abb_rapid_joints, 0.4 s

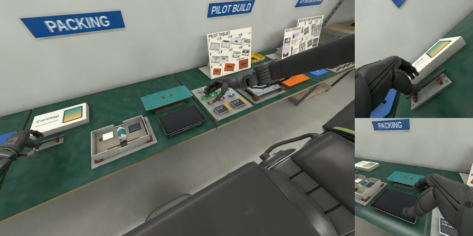R joints -2 132 -32 119 -147 -27 -61, 423 -332 191, 0 65 -76, 100 0 0, 50, tips 13 8 105, 18 71 106, 3 71 105, -10 71 102, -23 73 92. L joints 39 67 -51 89 29 -22 48, 624 416 52, 46 0 -89, -89 0 -46, 20, tips 13 -23 105, 20 -56 106, 5 -55 105, -8 -34 55, -18 -33 50. Torso joints 679. Base. Camera 122 -32 524, 58 -27 -77, -43 -91 0
T_ROB_R: MoveAbsJ [-2.4,131.5,-31.5,119.3,-147.4,-27.5,-60.8], vmax, fine, tool0;
T_ROB_R: g_MoveTo 49.9;
T_ROB_R: Set_thumb [12.7,8.3,104.6];
T_ROB_R: Set_index [17.7,70.9,105.6];
T_ROB_R: Set_middle [3.4,70.7,105.4];
T_ROB_R: Set_ring [-10.4,71.2,102.3];
T_ROB_R: Set_little [-23.1,72.9,91.7];
T_ROB_L: MoveAbsJ [38.8,67.0,-50.7,88.6,29.2,-22.3,48.4], vmax, fine, tool0;
T_ROB_L: g_MoveTo 19.9;
T_ROB_L: Set_thumb [12.5,-23.2,104.6];
T_ROB_L: Set_index [19.9,-55.9,105.8];
T_ROB_L: Set_middle [5.0,-55.5,105.3];
T_ROB_L: Set_ring [-8.1,-34.1,55.1];
T_ROB_L: Set_little [-18.0,-32.8,50.1];
Set_torso [679.0];
Set_base [0.0,0.0,0.0];

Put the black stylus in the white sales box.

T_ROB_R: MoveAbsJ [-2.1,131.6,-31.8,119.4,-147.3,-27.5,-60.9], vmax, fine, tool0;
T_ROB_R: g_MoveTo 49.8;
T_ROB_R: Set_thumb [12.8,8.2,104.6];
T_ROB_R: Set_index [17.6,70.0,105.6];
T_ROB_R: Set_middle [3.4,70.3,105.3];
T_ROB_R: Set_ring [-10.4,71.5,102.3];
T_ROB_R: Set_little [-23.0,72.5,91.7];
T_ROB_L: MoveAbsJ [38.8,66.7,-50.6,88.8,28.9,-22.6,48.5], vmax, fine, tool0;
T_ROB_L: g_MoveTo 20.4;
T_ROB_L: Set_middle [5.0,-55.4,105.3];
T_ROB_L: Set_little [-17.7,-32.6,49.8];
